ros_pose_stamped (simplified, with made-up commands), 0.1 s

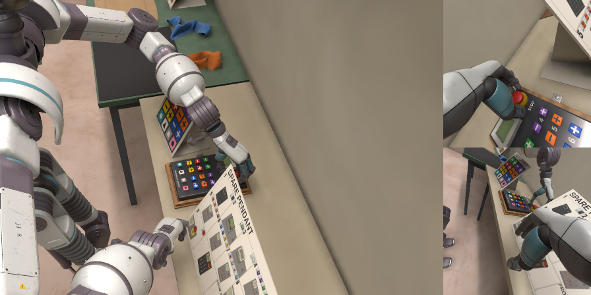R 310 -293 877, 4 5 -100, 58 81 6, 70, tips 21 13 153, 30 103 155, 6 104 155. L 569 -42 853, -1 -1 -100, -81 59 0, 46, tips 21 -25 153, 34 -91 155, 9 -91 154. Base. Camera 275 -1005 2094, 17 65 -74, 97 -24 1
right_pose: {position: {x: 0.3104, y: -0.2927, z: 0.8771}, orientation: {x: 0.304, y: 0.952, z: 0.029, w: 0.010}}
right_gripper: {position: 0.0699}
right_thumb: {thumb_x: 0.0213, thumb_y: 0.0131, thumb_z: 0.1533}
right_index: {index_x: 0.0298, index_y: 0.1033, index_z: 0.1549}
right_middle: {middle_x: 0.0058, middle_y: 0.1036, middle_z: 0.1545}
left_pose: {position: {x: 0.5686, y: -0.0418, z: 0.8530}, orientation: {x: 0.452, y: -0.892, z: 0.001, w: 0.005}}
left_gripper: {position: 0.0459}
left_thumb: {thumb_x: 0.0213, thumb_y: -0.0248, thumb_z: 0.1532}
left_index: {index_x: 0.0340, index_y: -0.0908, index_z: 0.1546}
left_middle: {middle_x: 0.0095, middle_y: -0.0914, middle_z: 0.1542}
base: {forward: 0.0000, left: 0.0000, turn_left: 0.000}

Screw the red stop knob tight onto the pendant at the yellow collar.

right_pose: {position: {x: 0.3099, y: -0.2932, z: 0.8770}, orientation: {x: 0.304, y: 0.952, z: 0.030, w: 0.010}}
right_thumb: {thumb_x: 0.0214, thumb_y: 0.0128, thumb_z: 0.1533}
right_index: {index_x: 0.0298, index_y: 0.1035, index_z: 0.1549}
right_middle: {middle_x: 0.0058, middle_y: 0.1040, middle_z: 0.1545}
left_pose: {position: {x: 0.5686, y: -0.0440, z: 0.8532}, orientation: {x: 0.603, y: -0.798, z: 0.000, w: 0.001}}
left_gripper: {position: 0.0422}
left_thumb: {thumb_x: 0.0213, thumb_y: -0.0282, thumb_z: 0.1532}
left_index: {index_x: 0.0335, index_y: -0.0899, index_z: 0.1546}
left_middle: {middle_x: 0.0090, middle_y: -0.0904, middle_z: 0.1542}
